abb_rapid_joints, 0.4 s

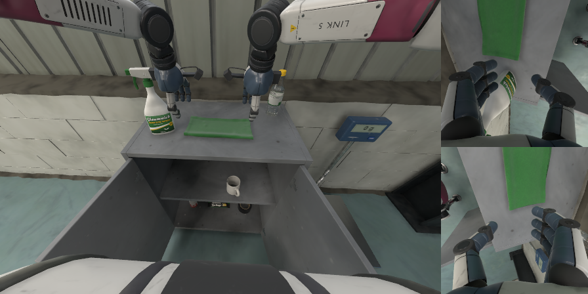R joints 130 19 67 83 106 75 -119, 644 -77 1067, 28 -1 -96, 96 -3 28, 60, tips 0 -40 145, 23 38 147, 0 38 147, -23 38 146. L joints 141 26 50 88 -64 -64 46, 650 174 1067, 28 -1 -96, -96 3 -28, 60, tips 0 40 145, 23 -38 147, 0 -38 147, -23 -38 147. Torso joints 173. Camera 182 5 1318, 72 4 -69, 6 -100 0
T_ROB_R: MoveAbsJ [130.1,18.8,67.5,83.5,106.0,75.0,-118.5], vmax, fine, tool0;
T_ROB_R: g_MoveTo 60.4;
T_ROB_R: Set_thumb [0.0,-39.9,145.0];
T_ROB_R: Set_index [23.0,37.9,146.9];
T_ROB_R: Set_middle [0.0,38.2,146.7];
T_ROB_R: Set_ring [-23.0,38.5,146.5];
T_ROB_L: MoveAbsJ [140.9,26.4,49.7,88.3,-63.6,-64.5,46.1], vmax, fine, tool0;
T_ROB_L: g_MoveTo 60.3;
T_ROB_L: Set_thumb [0.0,40.0,145.3];
T_ROB_L: Set_index [23.0,-37.8,147.0];
T_ROB_L: Set_middle [0.0,-38.0,146.6];
T_ROB_L: Set_ring [-23.0,-37.7,146.9];
Set_torso [173.0];

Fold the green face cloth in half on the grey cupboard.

Stop;
